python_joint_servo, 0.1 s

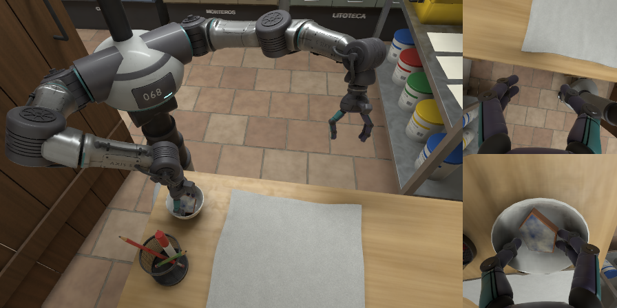R joints 115 22 51 101 -72 -55 -61, 349 -76 29, 6 5 -100, -62 79 0, 42, tips 0 -28 96, 8 26 97, -8 24 97. L joints 107 33 74 32 120 80 -132, 499 282 162, 32 -28 -90, -64 -77 0, 50, tips 0 31 96, 8 -30 97, -8 -30 97. Torso joints 270. Camera 704 -148 660, -52 31 -80, 58 81 -6
right.servo_j([2.010, 0.376, 0.899, 1.764, -1.255, -0.961, -1.064])
right.gripper.move(0.042)
right.move_thumb(0.000, -0.028, 0.096)
right.move_index(0.008, 0.026, 0.097)
right.move_middle(-0.008, 0.024, 0.097)
left.servo_j([1.873, 0.577, 1.286, 0.550, 2.101, 1.400, -2.312])
left.gripper.move(0.050)
left.move_thumb(0.000, 0.031, 0.096)
left.move_index(0.008, -0.030, 0.097)
left.move_middle(-0.008, -0.030, 0.097)
torso.move(0.270)

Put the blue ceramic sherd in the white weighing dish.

right.servo_j([2.050, 0.374, 0.925, 1.752, -1.205, -1.004, -1.086])
right.gripper.move(0.037)
right.move_thumb(0.000, -0.025, 0.096)
right.move_index(0.008, 0.023, 0.097)
right.move_middle(-0.008, 0.022, 0.097)
left.servo_j([1.872, 0.576, 1.286, 0.549, 2.101, 1.400, -2.313])
